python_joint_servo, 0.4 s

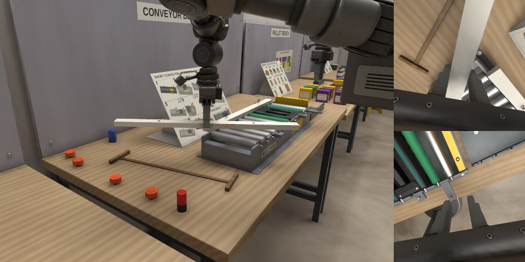R joints 126 51 -120 130 -75 16 -15, 410 -339 1047, 0 0 -100, 0 -100 0, 30. L joints 109 47 -118 118 -72 5 24, 461 331 961, 0 1 -100, 71 -70 -1, 31. Torso joints 755. Base. Camera -114 916 1214, 69 -65 -33, -69 -73 1
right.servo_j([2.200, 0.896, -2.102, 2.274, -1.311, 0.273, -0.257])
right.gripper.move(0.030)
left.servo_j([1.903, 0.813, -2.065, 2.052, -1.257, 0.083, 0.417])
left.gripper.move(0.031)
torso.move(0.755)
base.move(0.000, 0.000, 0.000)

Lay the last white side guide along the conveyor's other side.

right.servo_j([2.201, 0.898, -2.101, 2.276, -1.311, 0.273, -0.256])
left.servo_j([1.860, 0.547, -1.963, 2.148, -1.240, 0.086, 1.075])
left.gripper.move(0.000)
